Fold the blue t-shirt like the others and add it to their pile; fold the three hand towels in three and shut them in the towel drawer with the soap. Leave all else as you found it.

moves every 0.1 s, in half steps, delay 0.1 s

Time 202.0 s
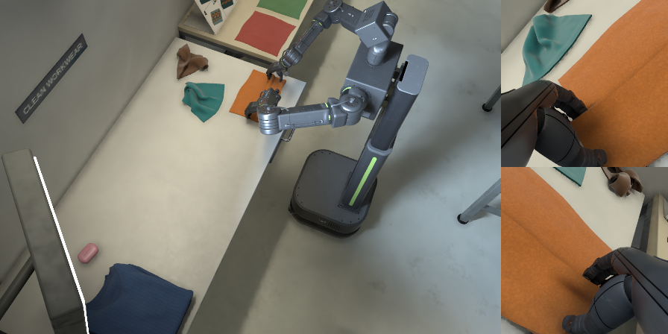C560 R539951638514599494408515537040t513514605i517566606m503566605r490565602l477566592e606875681 L515951581514599494591485463042t513487605i517433605m503432606r489435603l477433592e527862511

R458490519t500507499i500494499m500497500r500496500l500496500 L454492519503500501500t500493499i500505499m500504499r500503500l500504500
R451490522503500503500t500496500i500501500m500499500r500502500l500502500 L446490522503500503500t499502500i500501500m500503500r500499500l500499500
R446490527503500507500t500497500i500501500m500499500r500502500 L443486525504500509500m500502500
R444490527505500513500e480494489 L440486529505500513500
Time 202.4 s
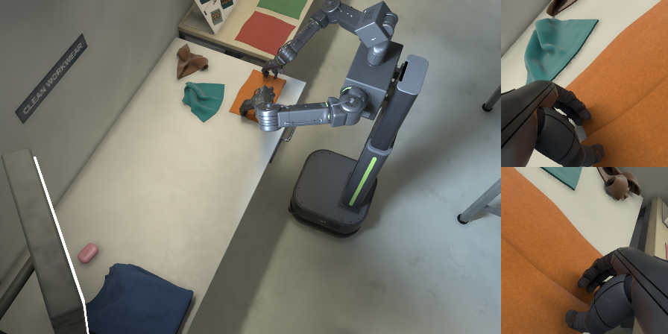C560 R532949641514599495408514537033t513518604i517562605m503564605r490563602l476565592e604875680 L508950585514599495591485462034t513483604i517437605m503436605r489437603l477435592e527861514

R444488527507500517500 L443486530507500517500
R446488527508500518500 L442488528508500518500
R448492526508500518500 L448494526508500518500
R451500522507500517500 L451500522507500517500e501512528
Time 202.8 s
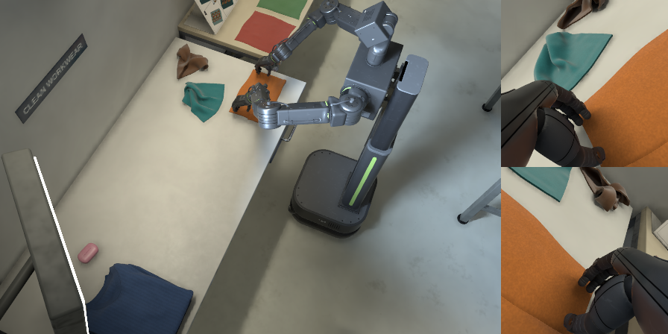C560 R523948645506600498408506538037t513515604i517564605m503564605r490564602l477566592e601874678 L498948589506600498592494462037t512485604i517436605m503436605r489436603l477434592e526861517

R458514519505500513500 L458512519505500513500
R467528516504500509500 L465524514504500509500
R479532513 L476530510
R487528510502500506500 L485526506502500506500
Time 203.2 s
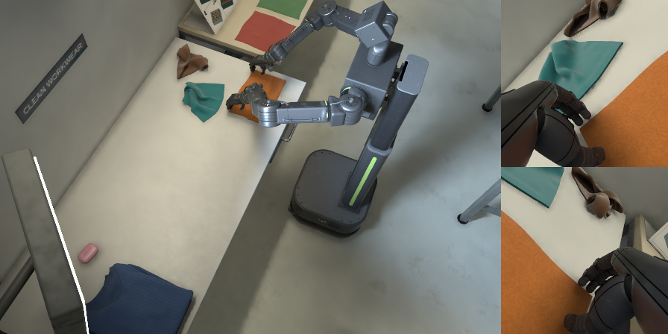C560 R516951649499600501407499538037t513515604i517564605m503564605r490565602l477566592e599876676 L491950593499600501592501462037t512485604i517436605m503436605r489436603l477434592e527864521

L495516504
R500508504 L501508502
hold
hold
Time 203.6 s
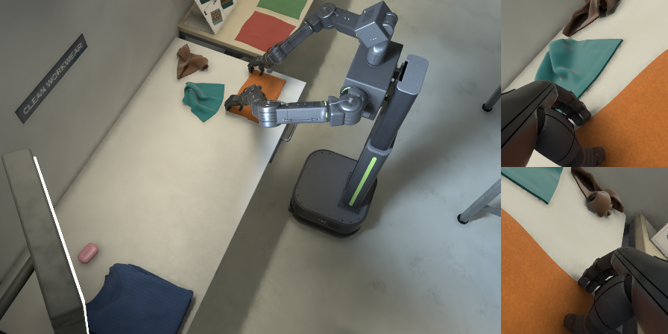C560 R515953650498600501407497538037t513515604i517564605m503564605r490565602l477566592e598878675 L490953593497600501592503462037t512485604i517436605m503436605r489436603l477434592e527867523

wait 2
R501500497 L502500499
R501502497 L502502499
R502504499 L502504499
R502506499 L502506499
R502506499 L502506499
